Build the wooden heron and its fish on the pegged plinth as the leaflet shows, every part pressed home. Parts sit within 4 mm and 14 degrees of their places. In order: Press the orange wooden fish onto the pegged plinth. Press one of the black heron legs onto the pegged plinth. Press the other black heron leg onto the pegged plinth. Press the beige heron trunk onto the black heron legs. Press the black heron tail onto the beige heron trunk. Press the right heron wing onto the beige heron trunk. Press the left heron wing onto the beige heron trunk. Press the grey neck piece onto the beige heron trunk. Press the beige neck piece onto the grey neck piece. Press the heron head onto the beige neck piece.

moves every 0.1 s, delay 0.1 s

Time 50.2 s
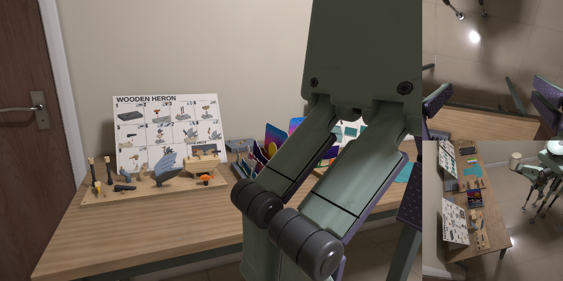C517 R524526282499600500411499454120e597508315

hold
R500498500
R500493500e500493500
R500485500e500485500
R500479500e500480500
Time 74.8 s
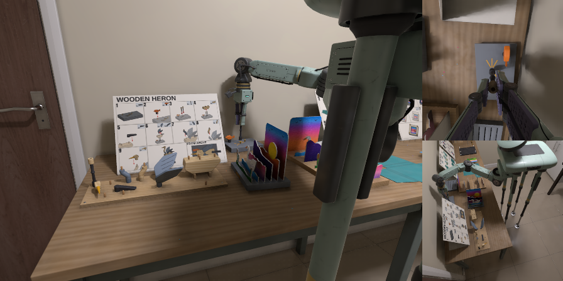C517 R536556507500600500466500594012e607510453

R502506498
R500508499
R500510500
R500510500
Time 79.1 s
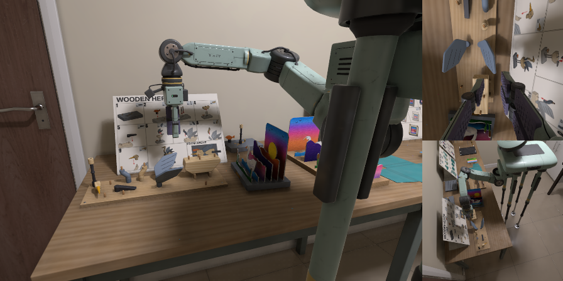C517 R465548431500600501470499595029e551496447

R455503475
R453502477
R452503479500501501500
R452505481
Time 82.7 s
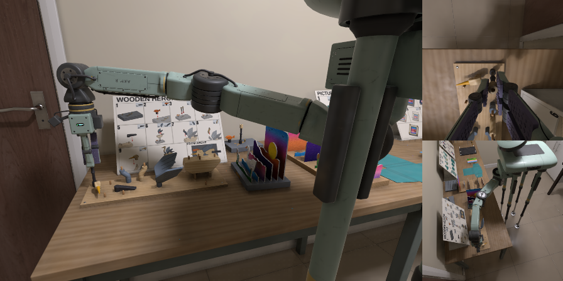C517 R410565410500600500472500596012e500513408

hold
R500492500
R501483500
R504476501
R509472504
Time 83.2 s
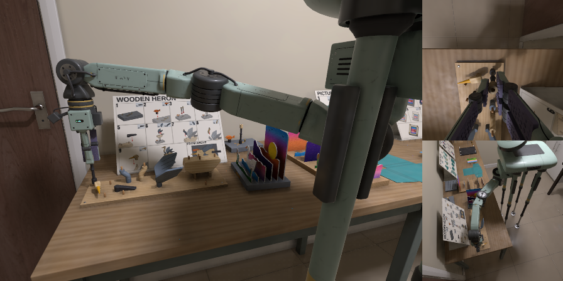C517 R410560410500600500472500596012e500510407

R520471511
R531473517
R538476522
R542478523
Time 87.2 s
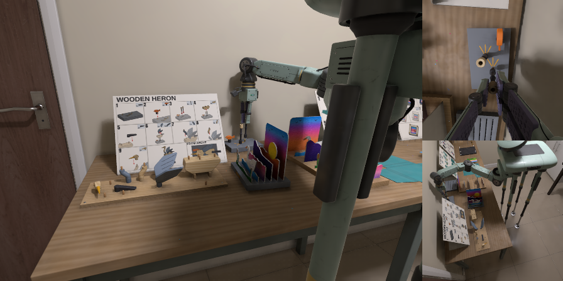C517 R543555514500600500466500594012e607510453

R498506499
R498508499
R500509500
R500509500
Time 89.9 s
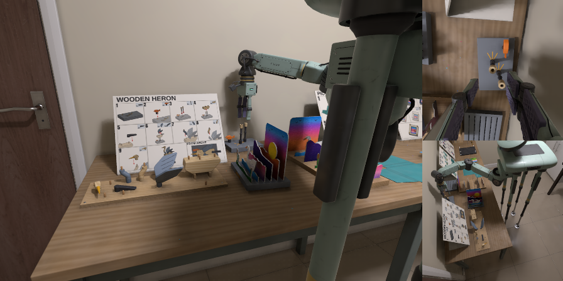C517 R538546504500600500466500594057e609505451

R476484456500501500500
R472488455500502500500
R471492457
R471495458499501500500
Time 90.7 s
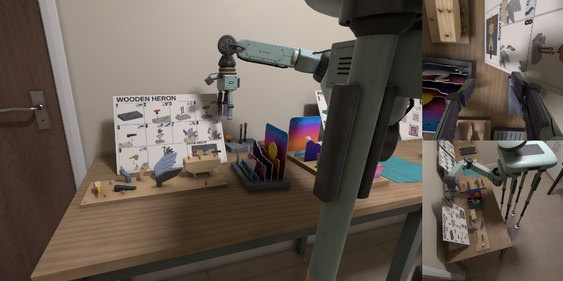C517 R512540467500600501469500595061e599496451

R471512458
R472517457499501501500
R474521457
R478525459
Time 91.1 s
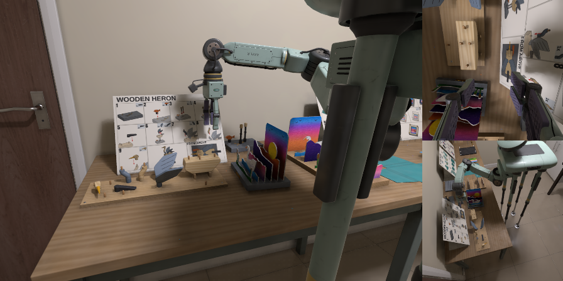C517 R500547448500600500471500596061e589496452

R481528460
R487527468
R492525476
R496520487
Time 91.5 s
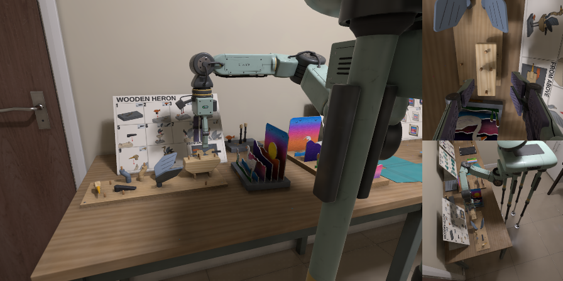C517 R493559434500600500471500596061e581498454

R498515494
R500508498
R500502500
hold
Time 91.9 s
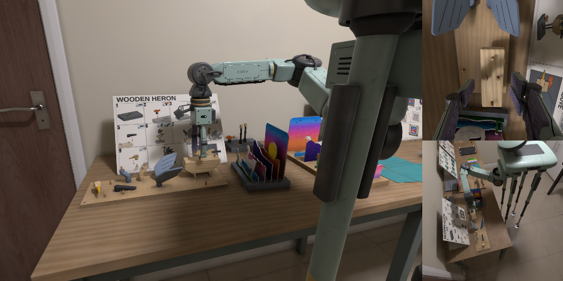C517 R492563433500600500471500596061e580500454

hold
R499506500500501500500
R498513499
R498518499
R499519500
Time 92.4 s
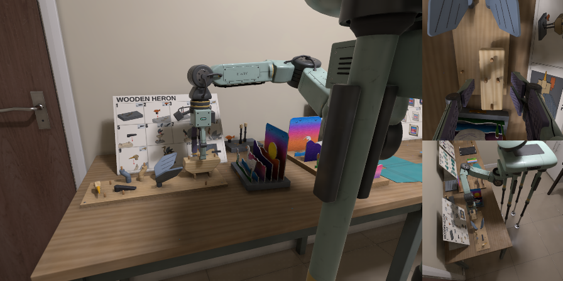C517 R492567432500600500472500596061e579502455

R500516500
R501512500
R500506500
R500502500
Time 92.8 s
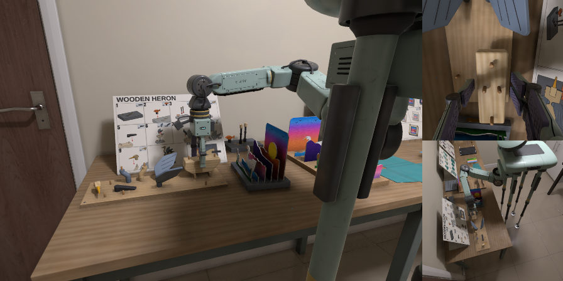C517 R492573432500600500472500596061e579504456

hold
R500500500500500500472
hold
hold
hold
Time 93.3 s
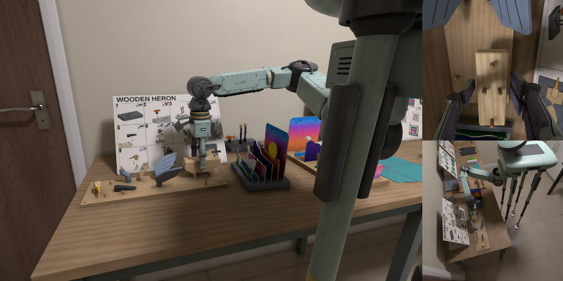C517 R492573432500600500472500596053e579504456

hold
hold
hold
hold
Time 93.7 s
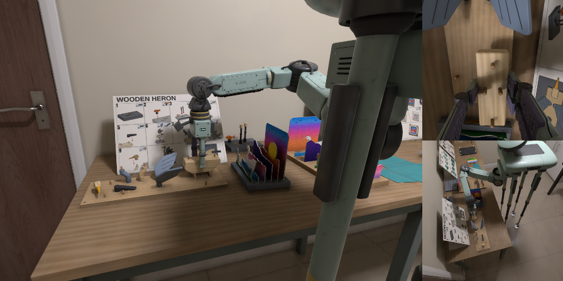C517 R492573432500600500472500596043e579504456

hold
hold
R500491500
R500481501
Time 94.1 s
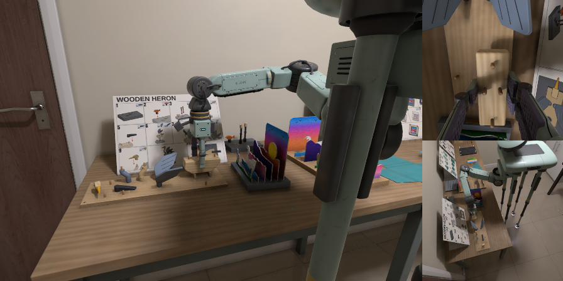C517 R492573432500600500472500596043e579504456

R501470504
R502461508e505488496
R505457517e507500500
R508456527500499499500e510502501
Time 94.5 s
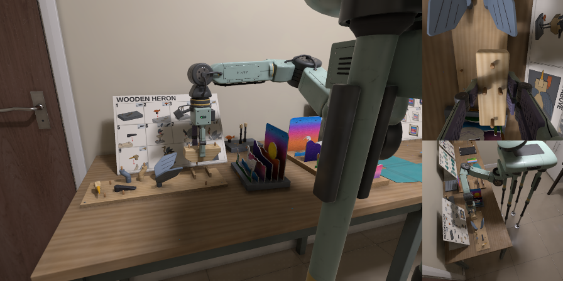C517 R492559435499600500472500596043e582500454

R513461534
R517465536500499500500
R520471539501499500500
R523475542501498500500
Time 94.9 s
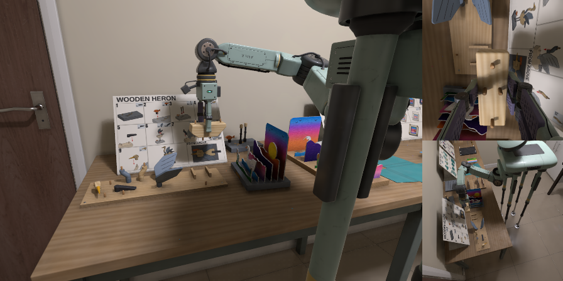C517 R499542449499600499470500596043e589498453

R526479543e521491494
R528482542500499499500e520492494
R530485542500499499500
R530490542501498500500
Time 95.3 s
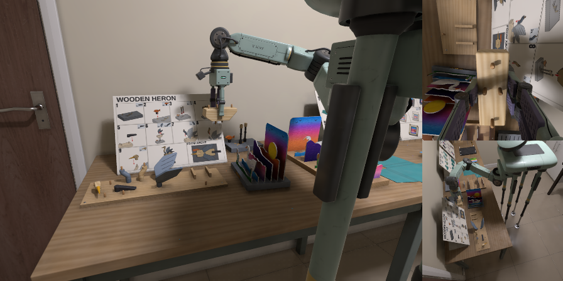C517 R511533468500600499468501595043e598496451

R530496544
R530500545500499500500
R528505544500499500500
R528509544501499499500
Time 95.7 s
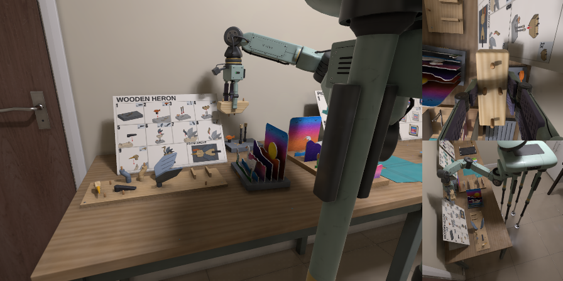C517 R525532487499600499466501594043e604499451

R527514544
R524518542
R517521535
R510520526
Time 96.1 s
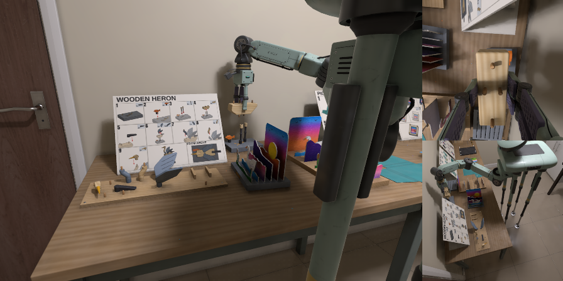C517 R537538505500600499466501594043e605504452

R505517515
R501513505
R500507501
hold
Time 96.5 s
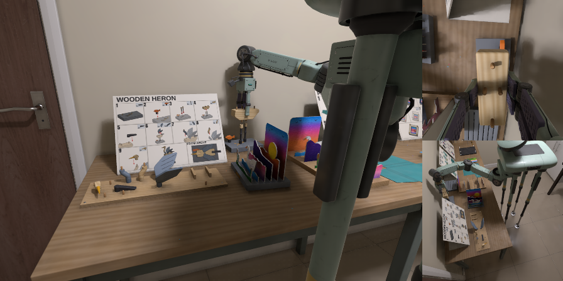C517 R539545510500600500466500594043e605506453

hold
hold
R499502500
R499504501
R499506501
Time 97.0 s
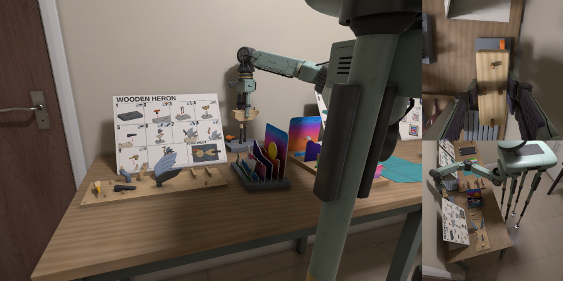C517 R539546510500600500466500594043e605507453

R499507500
R500505499
hold
hold
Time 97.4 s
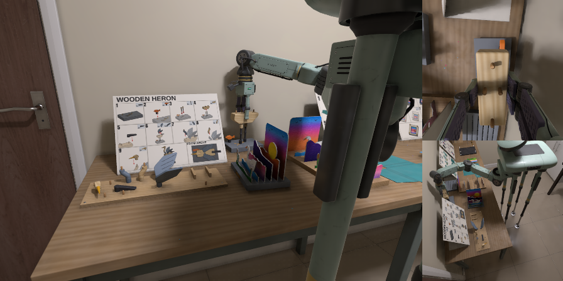C517 R539548510500600500466500594043e605508453

hold
R500505501
R500510501
hold
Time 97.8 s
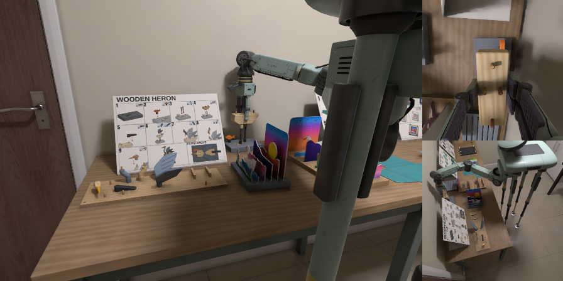C517 R539550511500600500466500594043e606509453

R500502500
hold
hold
R500502500500500500515
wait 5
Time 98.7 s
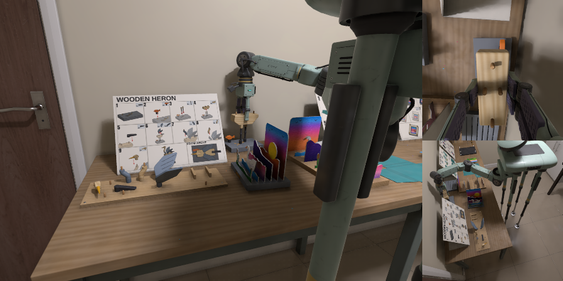C517 R539550511500600500466500594046e606509453

hold
hold
hold
hold
R500492501
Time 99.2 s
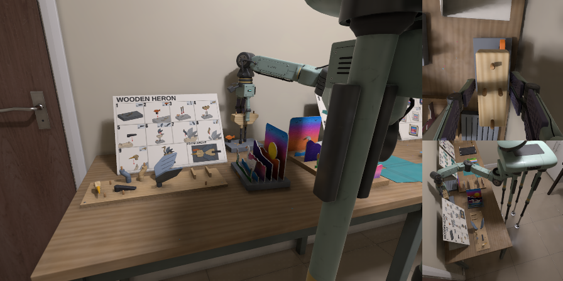C517 R539550511500600500466500594058e606509453

R500483501500500500475
R499476498
R499475495
R495478485
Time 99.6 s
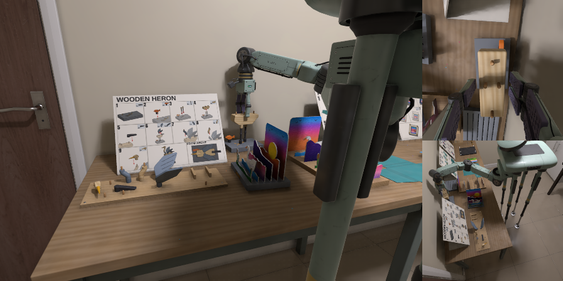C517 R539543510500600500465500594050e604505452

R490480474
R483484464
R477489458
R472494455499501500500
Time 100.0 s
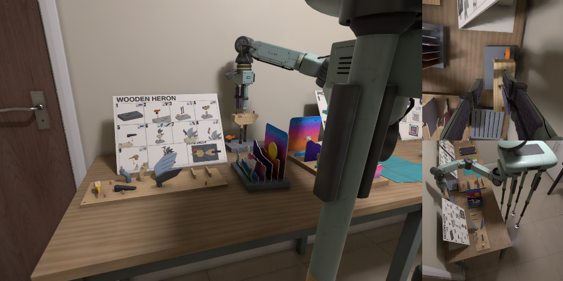C517 R533535498500600501466499594033e605500451

R470498454
R469500455499502500500
R469501457
R469504458499501501500
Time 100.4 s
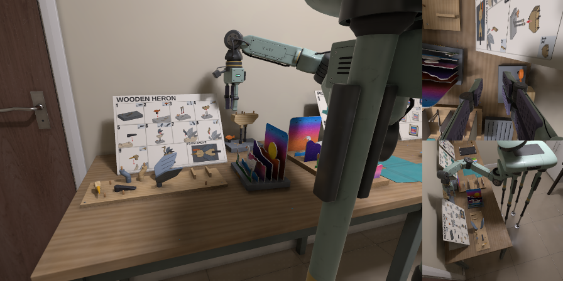C517 R519534479500600500468500595033e600497451

R468506459499502501500
R467507460
R466508460
R465509462500501501500
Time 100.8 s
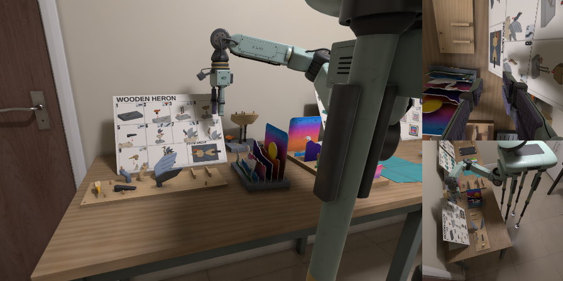C517 R505537461500600500470500595033e591496452

R466509464500502501500
R465510464499502500500
R464510466499502500500
R463511466
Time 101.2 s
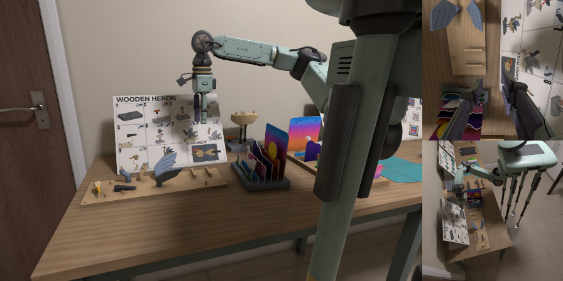C517 R489541446500600500472500596033e576494452

R463512465500501501500
R463513466500502501500
R463514468
R462516469500501501500
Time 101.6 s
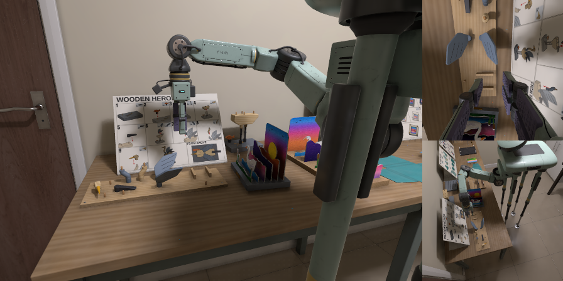C517 R472546431500600500474500597033e558495450

R462517471500502501500
R461518470
R462519471500501501500
R462521471
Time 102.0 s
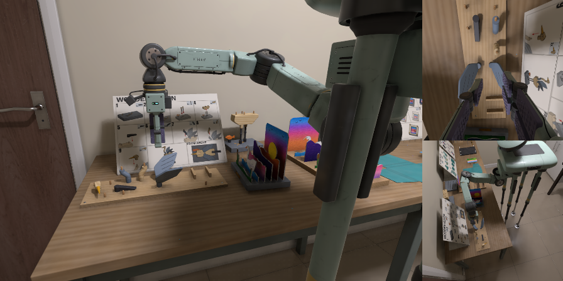C517 R455554419500600500476500597033e539499444

R462522474500501501500
R463525476
R466526479
R473527483
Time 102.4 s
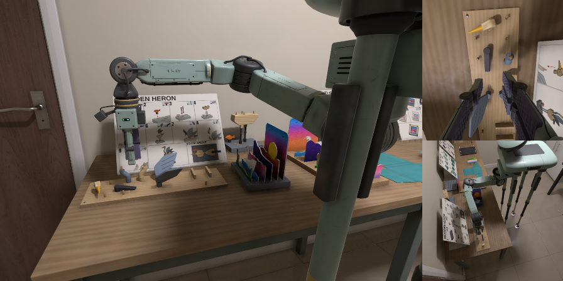C517 R438564408500600499477500597033e523505435

R481526489
R490522496
R495517499
R498508500
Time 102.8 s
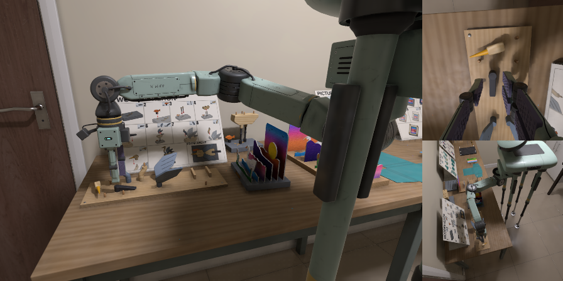C517 R431575404499600499477500597033e517511432

R500502500
hold
hold
R500506501
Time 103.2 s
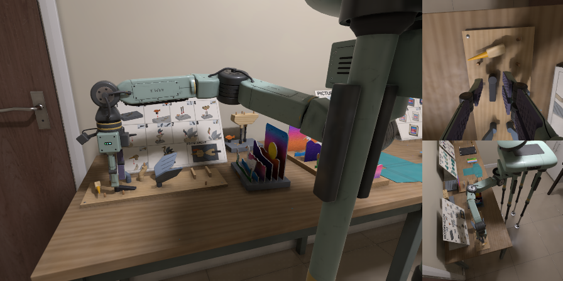C517 R431576404499600500477500597033e517511432

R499512501
R499514500
R499511499
R500506500
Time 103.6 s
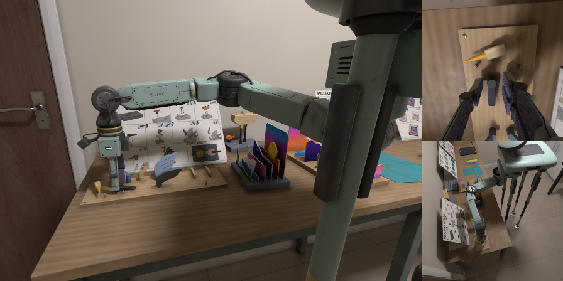C517 R430581404499600499477500597033e517514432

hold
hold
R500499500499500500474
hold
